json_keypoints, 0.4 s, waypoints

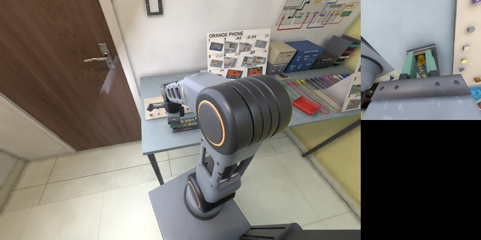R 377 -25 39, 0 0 -100, 93 -37 0, 23. Base. Head -27 51. Camera 8 131 545, 56 -29 -77, -46 -89 0
{"arm": {"points": [376.7, -25.0, 158.9, 357.3, -16.6, 38.8, 396.9, -32.5, 38.9]}, "base": [0.0, 0.0, 0.000], "head": [-0.478, 0.882]}

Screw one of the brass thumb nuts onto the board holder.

{"arm": {"points": [377.5, -25.0, 159.0, 358.9, -35.5, 39.0, 395.6, -13.6, 39.0]}, "head": [-0.476, 0.880]}
